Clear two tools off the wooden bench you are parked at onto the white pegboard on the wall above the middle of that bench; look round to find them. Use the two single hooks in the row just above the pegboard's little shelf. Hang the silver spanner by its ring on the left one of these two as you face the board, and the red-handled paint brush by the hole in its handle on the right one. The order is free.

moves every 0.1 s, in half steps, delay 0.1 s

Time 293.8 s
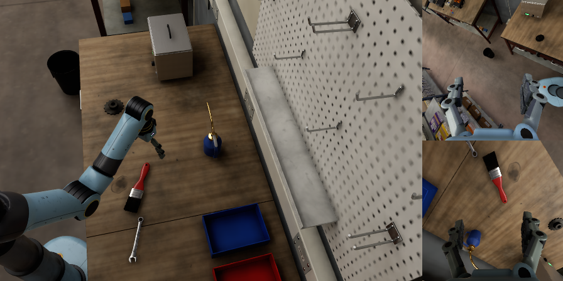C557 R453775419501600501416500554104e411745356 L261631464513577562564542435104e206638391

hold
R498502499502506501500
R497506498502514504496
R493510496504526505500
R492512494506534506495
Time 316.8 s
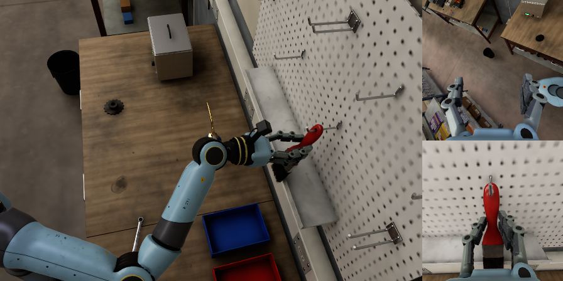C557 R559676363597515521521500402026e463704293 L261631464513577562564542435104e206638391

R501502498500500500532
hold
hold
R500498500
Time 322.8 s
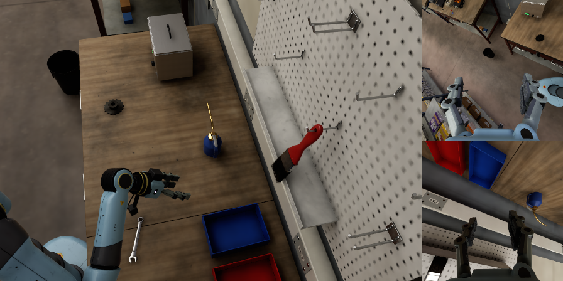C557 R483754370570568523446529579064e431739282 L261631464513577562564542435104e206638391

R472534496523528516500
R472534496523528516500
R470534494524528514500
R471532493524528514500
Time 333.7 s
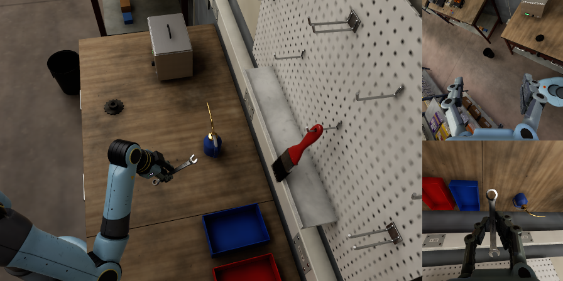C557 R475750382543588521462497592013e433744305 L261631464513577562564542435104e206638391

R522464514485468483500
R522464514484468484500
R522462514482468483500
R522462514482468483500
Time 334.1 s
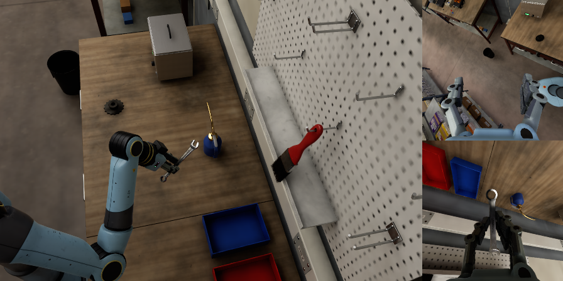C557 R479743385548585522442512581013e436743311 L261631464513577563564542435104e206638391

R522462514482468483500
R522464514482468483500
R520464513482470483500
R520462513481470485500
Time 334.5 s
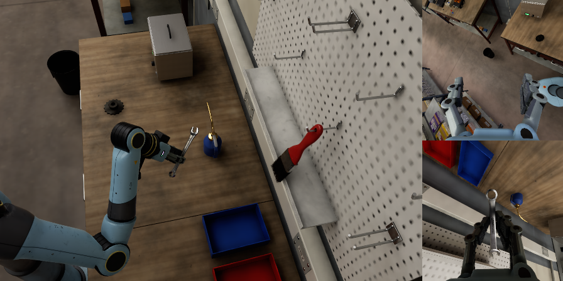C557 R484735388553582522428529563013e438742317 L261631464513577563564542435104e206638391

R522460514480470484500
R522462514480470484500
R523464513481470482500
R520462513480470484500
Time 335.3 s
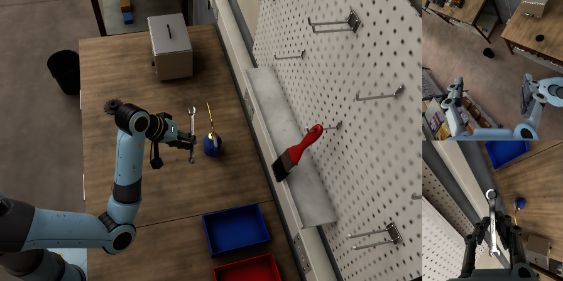C557 R492720393562576522421559517013e441737330 L261631464513577563564542435104e206638391

R522462514477472484500
R523462513477472484500
R520462513477472484500
R520462513475474483500
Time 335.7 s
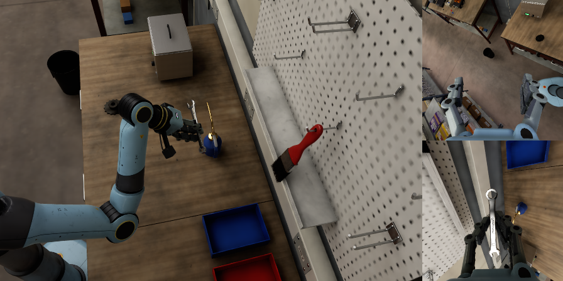C557 R497712396565573522427568491013e443734336 L261631464513577563564542435104e206638391

R522462514475474483500
R522462514475474483500
R522462514475474483500
R520460513474474485500
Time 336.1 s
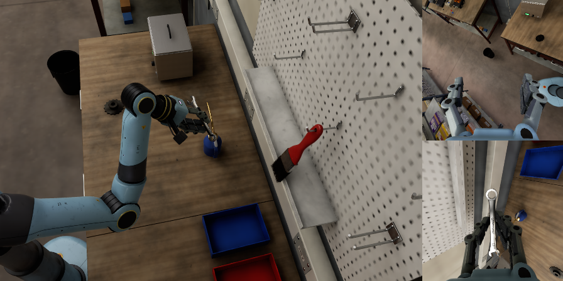C557 R501705399569569522439571465013e444730342 L261631464513577563564542435104e206638391

R520460513472474484500
R522460514472476484500
R522462514472476484500
R520462513474476485500
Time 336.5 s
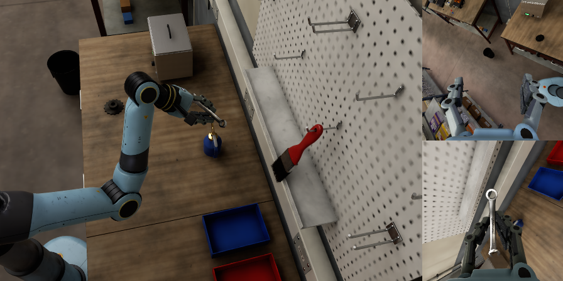C557 R506697402572566521455568442013e445726349 L261631464513577563564542435104e206638391

R520462513474476485500
R523462513471476486500
R522462514471478486500
R522460514471478486500
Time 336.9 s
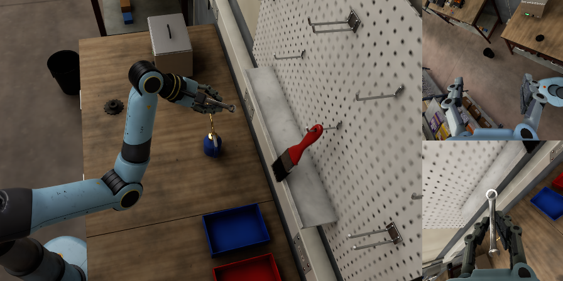C557 R510690405575563520473558423013e445721354 L261631464513577563564542435104e206638391

R520460513471478486500
R520460513470478484500
R520462513470478484500
R522460514470478484500
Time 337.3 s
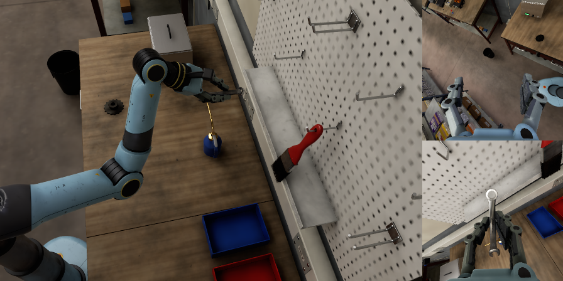C557 R515682408579559519491541409013e446715359 L261631464513577563564542435104e206638391

R522460514470478487500
R520462513470480487500
R520462513468480486500
R520462513468480486500
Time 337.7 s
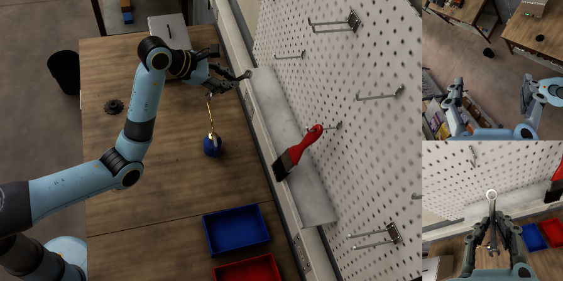C557 R519674411581556518508521402013e447709363 L261631464513577563564542435104e206638391

R518462512472482488500
R515470510478486490500
R510478507484490492500
R505488503491494496500
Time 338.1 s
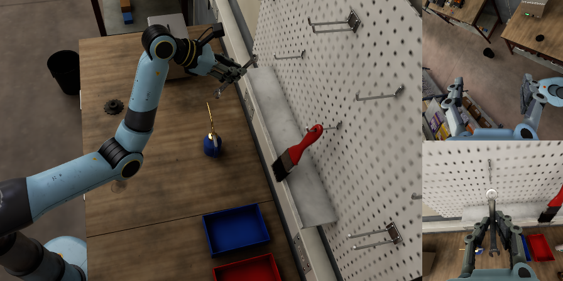C557 R523668413583553517520501402013e447703367 L261631464513577563564542435104e206638391

R502494501497498498500
hold
hold
R507490500498500511500
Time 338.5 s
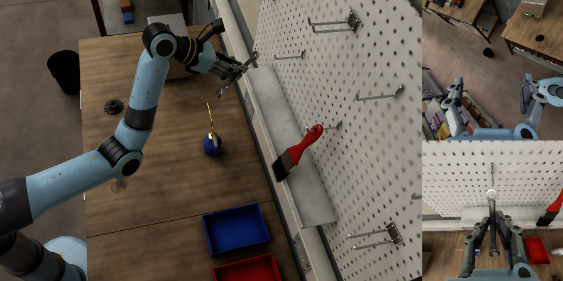C557 R523667414584552517521498402013e447702368 L261631464513577562564542435104e206638391

R514482500496500521500
R521472502496500528500
R522474503496498528500
R525480502497500522500
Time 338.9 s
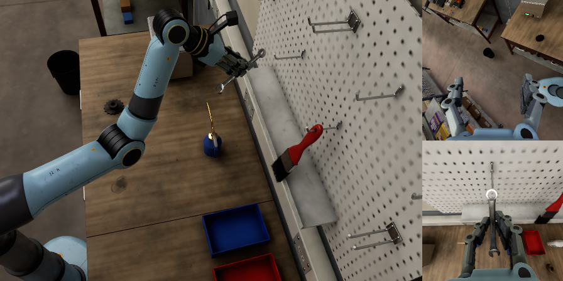C557 R527663414575564515521498402013e449692369 L261631464513577563564542435104e206639391

R525492502497500515500
R524504504
R519512503
R515516503
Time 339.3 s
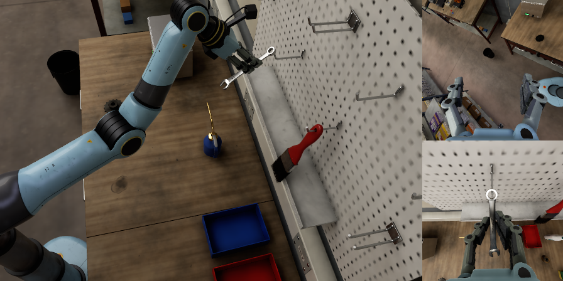C557 R532662415569571514522498402013e451679370 L261631464513577563564542435104e206639391

R512518501
R511518502
R511518502502500497500
R511516502504500486500
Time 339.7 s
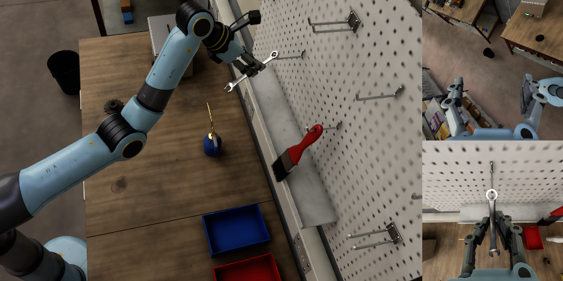C557 R534666416569571514522498402013e451680369 L261631464513577562564542435104e206638391

R513516502507500476500
R514518500507500468500
R516518501506500466500
R518516502506500466500
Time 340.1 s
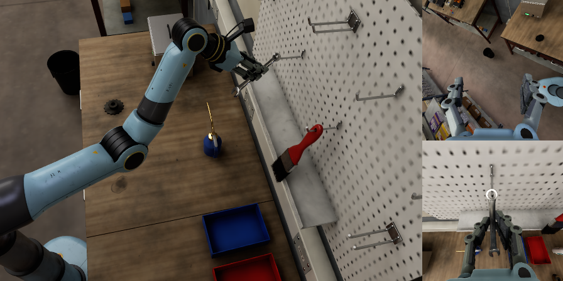C557 R537670416580557517522499402013e451691367 L261631464513577562564541435104e206638391

R519514503508500467500
R519512503509500465500
R519510503507500464500
R519508503507500464500
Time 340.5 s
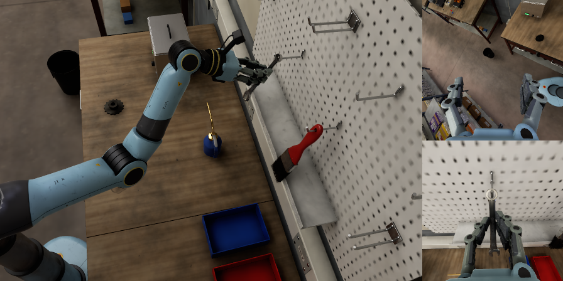C557 R541673417591535519521499402013e449705363 L261631464513577562564541435104e206638391

R519508503509500465500
R519508503508500467500
R519506503506500470500
R524502504504500476500
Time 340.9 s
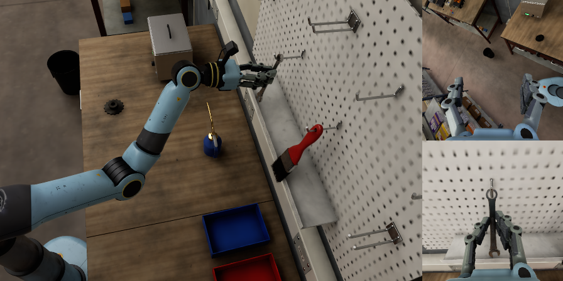C557 R545674418597512520520498402013e447714358 L261631464513577562564541435104e206638391

R524502504503500481500
R519506503503498488500
R511510502502498494500
R504506501
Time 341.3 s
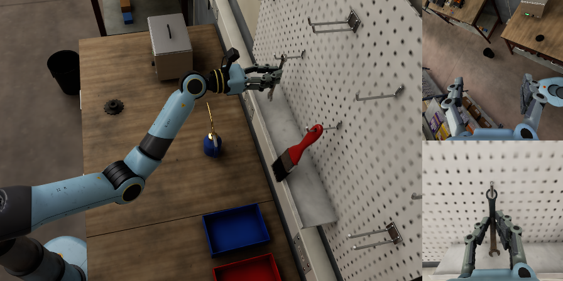C557 R550675419598500521521498402013e447716356 L261631464513577562564542435104e206638391

hold
hold
hold
R500500500500500500528
hold
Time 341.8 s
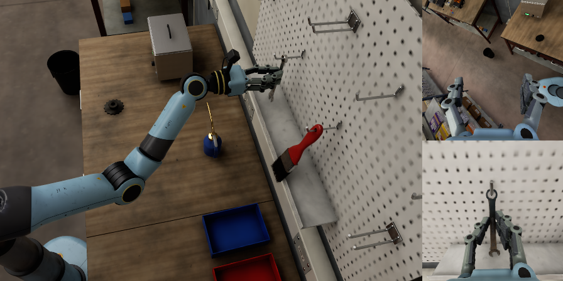C557 R550676419598499521521498402013e447717356 L261631464513577562564542435104e206638391

hold
hold
hold
hold
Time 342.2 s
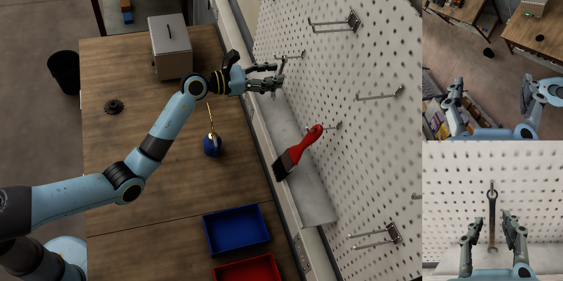C557 R550676419598499521521498402042e447717356 L261631464513577562564542435104e206638391

R497500498
R480500494
R461500491
R440498486499500504500
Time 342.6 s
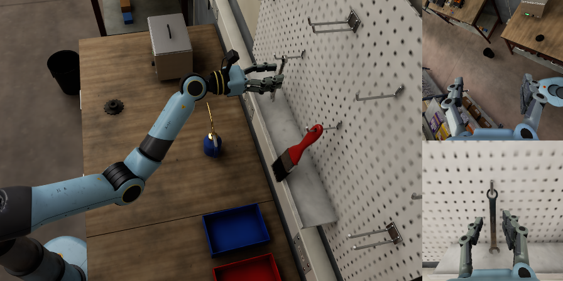C557 R549676419598499521521498402042e447718356 L262631464513577562564542435104e206638391

R426498484498502511500
R418500482496502517500
R420502483496500521500
R435502485497500519500
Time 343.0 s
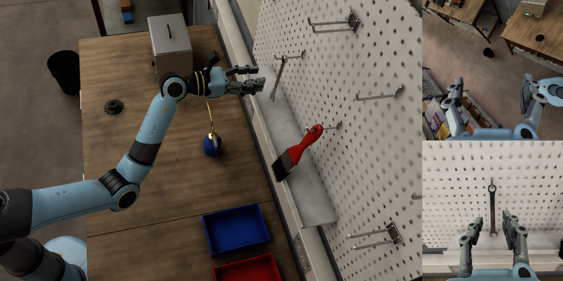C557 R535676416598506521521498402042e442724354 L261631464513577562564542435104e206638391

R453500490497500515500
R476500493
hold
hold
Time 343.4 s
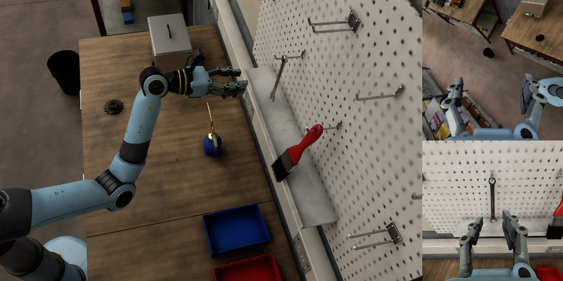C557 R524677413596516521521498402042e440726356 L261631464513577562564542435104e206638391

R500500500
hold
hold
hold
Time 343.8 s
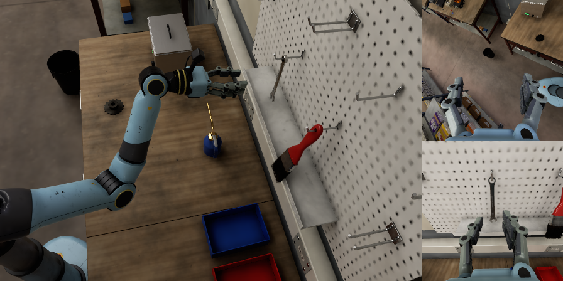C557 R524677413596516521521498402042e440726356 L261631464513577562564542435104e206638391

hold
hold
hold
hold
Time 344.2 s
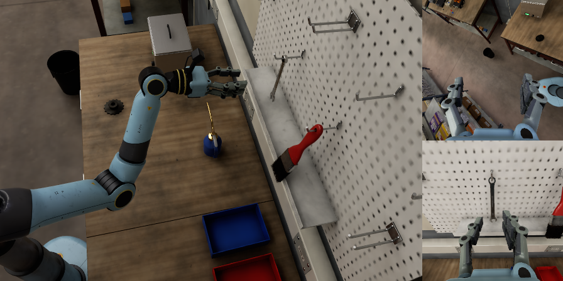C557 R524677413596516521521498402042e440726356 L261631464513577562564542435104e206638391

done
